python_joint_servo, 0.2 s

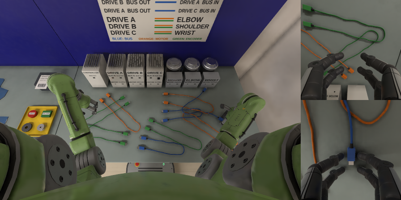R joints 43 -5 31 72 139 120 129, 370 -471 855, 0 0 -100, 83 -55 0, 28, tips 18 -22 147, 18 22 146, -18 22 146, -18 -22 147. L joints 25 -34 70 78 62 -149 -54, 383 332 994, 2 0 -100, 0 100 0, 36, tips 18 29 147, 18 -23 147, -18 -23 147, -18 23 147. Torso joints 822. Base. Head 0 62. Camera 97 -1 1649, 47 0 -88, 0 -100 0
right.servo_j([0.754, -0.089, 0.536, 1.252, 2.424, 2.096, 2.259])
right.gripper.move(0.028)
right.move_thumb(0.018, -0.022, 0.147)
right.move_index(0.018, 0.022, 0.146)
right.move_middle(-0.018, 0.022, 0.146)
right.move_ring(-0.018, -0.022, 0.147)
left.servo_j([0.429, -0.600, 1.225, 1.369, 1.073, -2.598, -0.935])
left.gripper.move(0.036)
left.move_thumb(0.018, 0.029, 0.147)
left.move_index(0.018, -0.023, 0.147)
left.move_middle(-0.018, -0.023, 0.147)
left.move_ring(-0.018, 0.023, 0.147)
torso.move(0.822)
base.move(0.000, 0.000, 0.000)
head.move(0.002, 1.080)

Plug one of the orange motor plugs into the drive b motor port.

right.gripper.move(0.029)
right.move_index(0.018, 0.022, 0.147)
left.gripper.move(0.022)
left.move_thumb(0.018, 0.020, 0.144)
left.move_index(0.018, -0.007, 0.142)
left.move_middle(-0.018, -0.007, 0.142)
left.move_ring(-0.018, 0.007, 0.142)
